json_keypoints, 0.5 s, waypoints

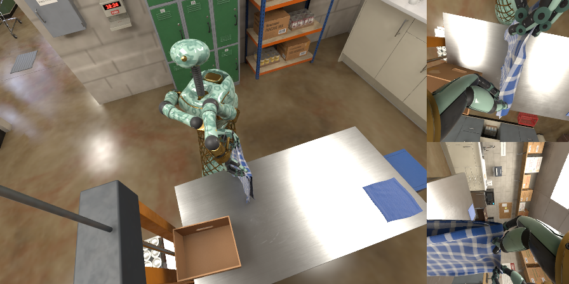R 286 303 331, 36 64 -68, -58 73 37, 0, tips 15 46 101, 18 58 105, 4 31 101. L 380 394 336, -14 92 -37, -26 33 91, 0, tips 14 -33 105, 16 -46 104, 2 -42 107. Camera 722 527 1122, -44 -34 -83, -46 88 -11
{"right": {"points": [241.9, 226.4, 412.2, 291.4, 295.5, 326.9, 279.9, 310.0, 334.3], "thumb": [14.7, 46.4, 100.7], "index": [17.7, 58.3, 104.6], "middle": [4.2, 30.7, 100.9]}, "left": {"points": [396.0, 283.4, 380.3, 377.0, 396.8, 344.6, 382.3, 390.2, 326.4], "thumb": [13.5, -32.6, 105.3], "index": [16.2, -46.4, 103.6], "middle": [2.4, -41.6, 106.8]}}

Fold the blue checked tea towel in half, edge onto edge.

{"right": {"points": [241.9, 226.4, 412.3, 291.4, 295.4, 327.0, 279.9, 310.0, 334.4], "thumb": [16.0, 58.4, 93.7], "index": [17.3, 47.3, 101.6], "middle": [4.9, 29.4, 99.6]}, "left": {"points": [395.5, 283.5, 380.1, 376.5, 396.9, 344.3, 381.8, 390.3, 326.2], "thumb": [15.7, -60.3, 91.9], "index": [16.5, -35.4, 98.7], "middle": [4.7, -29.1, 99.7]}}
